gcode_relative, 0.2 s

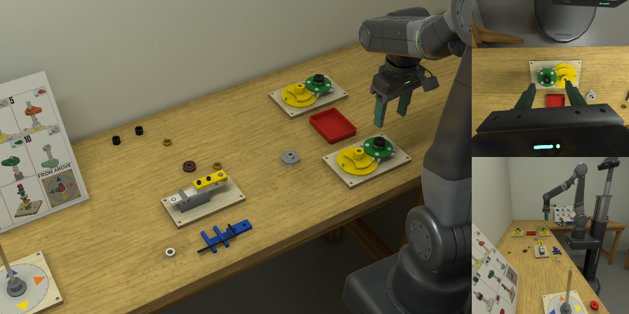R 388 -118 157, 0 0 -100, -13 99 0, 60. Camera -415 666 1061, 64 -32 -69, -45 -89 0

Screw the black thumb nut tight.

M2
